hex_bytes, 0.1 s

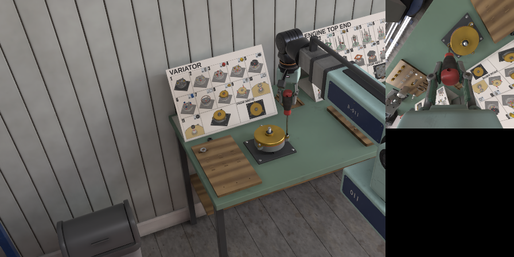R 242 901 1270, 0 100 0, -93 0 37, 31. Base. Camera 1120, -7 62 78, 99 11 0

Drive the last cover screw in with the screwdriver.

7F57FC800801800AC8C3B800800800
